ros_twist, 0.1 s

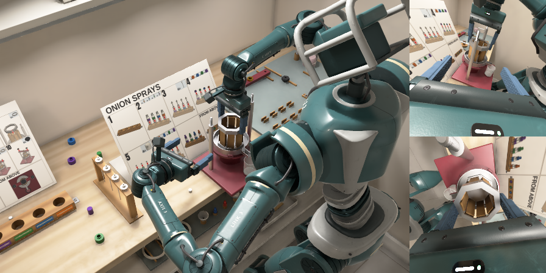R 368 90 173, 3 0 -100, 100 2 3, 87. L 327 282 203, 25 -95 -21, -97 -25 0, 109. Base. Camera -398 806 1057, 58 -46 -67, -64 -77 -3

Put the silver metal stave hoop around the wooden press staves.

right_twist: {linear: {x: 0.009, y: 0.000, z: -0.017}, angular: {x: 0.00, y: 0.00, z: 0.00}}
right_gripper: {position: 0.080}
left_twist: {linear: {x: 0.000, y: 0.000, z: 0.000}, angular: {x: 0.00, y: 0.00, z: 0.00}}
left_gripper: {position: 0.109}
cmd_vel: {linear: {x: 0.000, y: 0.000}, angular: {z: 0.00}}
